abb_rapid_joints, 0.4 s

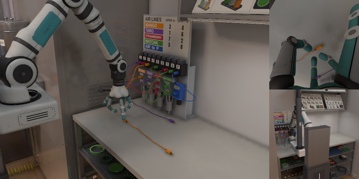R joints -9 35 113 0 31 13, 541 76 71, 1 0 -100, 100 -7 1, 28, tips 0 -22 133, 112 -37 129, 13 18 133, -13 17 133, -113 -37 129. Torso joints 764. Base. Camera -90 -937 594, 55 77 -32, 81 -59 0
MoveAbsJ [-8.9,35.5,112.6,0.0,31.4,13.0], vmax, fine, tool0;
g_MoveTo 27.8;
Set_thumb [0.0,-22.2,133.0];
Set_index [112.4,-36.9,129.1];
Set_middle [12.7,17.8,132.6];
Set_ring [-12.8,17.5,132.6];
Set_little [-112.5,-36.9,129.3];
Set_torso [763.7];
Set_base [0.0,0.0,0.0];

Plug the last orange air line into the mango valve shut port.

MoveAbsJ [-8.3,37.0,109.7,0.0,32.8,12.4], vmax, fine, tool0;
g_MoveTo 27.9;
Set_thumb [0.0,-22.2,133.1];
Set_index [113.0,-36.2,129.3];
Set_middle [13.2,17.4,132.9];
Set_ring [-13.1,17.6,132.7];
Set_little [-112.8,-37.1,129.1];
